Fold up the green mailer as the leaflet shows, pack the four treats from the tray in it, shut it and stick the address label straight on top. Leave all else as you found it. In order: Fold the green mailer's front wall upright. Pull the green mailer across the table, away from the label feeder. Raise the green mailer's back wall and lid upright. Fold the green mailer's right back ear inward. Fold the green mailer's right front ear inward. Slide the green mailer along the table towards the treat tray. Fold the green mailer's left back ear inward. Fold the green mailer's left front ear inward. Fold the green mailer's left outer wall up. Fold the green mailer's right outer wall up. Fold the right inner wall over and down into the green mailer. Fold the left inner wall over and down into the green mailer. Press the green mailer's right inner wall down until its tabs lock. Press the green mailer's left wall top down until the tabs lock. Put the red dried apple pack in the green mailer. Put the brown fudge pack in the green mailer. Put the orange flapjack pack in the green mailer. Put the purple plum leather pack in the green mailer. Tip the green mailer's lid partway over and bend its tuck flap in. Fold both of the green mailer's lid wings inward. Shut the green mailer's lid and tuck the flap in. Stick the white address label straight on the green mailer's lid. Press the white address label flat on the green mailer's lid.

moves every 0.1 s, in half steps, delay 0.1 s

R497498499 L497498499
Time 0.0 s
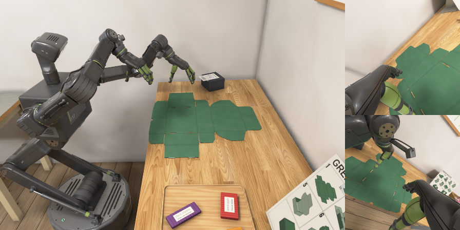C533 R454622513500600500598500482096t515488623i521606624m504606625r487607622l472604602e412596446 L504640543500600500402500518096t515512623i521394624m504394625r487393622l472396602e443640592

B504500506
B513499521
L501498497 B523499538
R507502496 B528500546
B526500543
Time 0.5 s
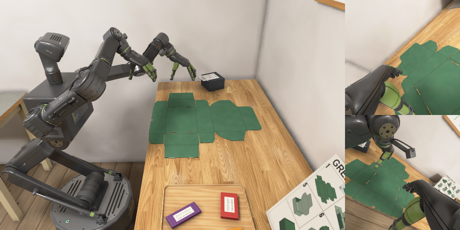C533 R460622520500600500599500490096t515488623i521606624m504606625r487607622l472604602e421597449 L508640553500600500401500510096t515512623i521394624m504394625r487393622l472396602e443640596

B518499529
hold
hold
hold
hold
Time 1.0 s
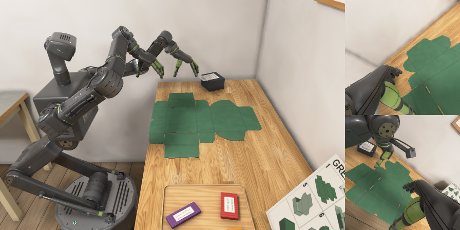C533 R465622526500600500600500497096t515488623i521606624m504606625r487607622l472604602e434596454 L511640563500600500400500503096t515512623i521394624m504394625r487393622l472396602e443640603

hold
hold
hold
hold
hold
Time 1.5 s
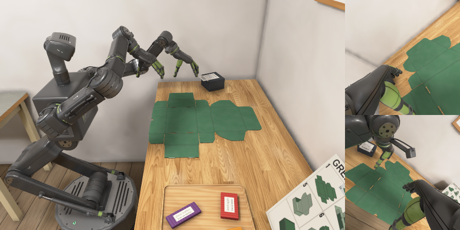C533 R466622526500600500600500497096t515488623i521606624m504606625r487607622l472604602e434597454 L511640563499600500400499503096t515512623i521394624m504394625r487393622l472396602e443640602

hold
R499496498 L499496498
R499488498e500490500 L499486498e500490500
R496472498e500474500 L498472497e500474500
R496458498e500462500 L498458497e500460500
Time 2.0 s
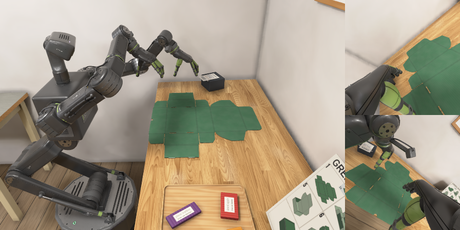C533 R466620526500600500600500497096t515488623i521606624m504606625r487607622l472604602e434596454 L511638563499600500400500503096t515512623i521394624m504394625r487393622l472396602e443639602

R498448497e499456503 L496448498e501454497
R499446498e498454504 L497446499e502452496
R499452498e499456503 L499450498e501456497
R497458499e500460500 L499458498e500460500
R498460497e502462499 L498460497e500462500
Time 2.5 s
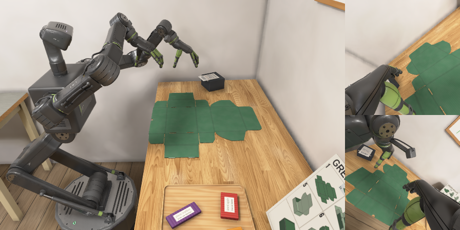C533 R466608526500600500600500497096t515488623i521606624m504606625r487607622l472604602e433584454 L511626563500600500400500503096t515512623i521394624m504394625r487393622l472396602e443627602

R498456497e500460500 L496456498e500460500
R498458497e500462500 L496458498e500460500
R496460498e501464502 L497460499e500462500
R496460498e503462501 L497460499e502462499
R497462499e503460501 L499460498e500462500
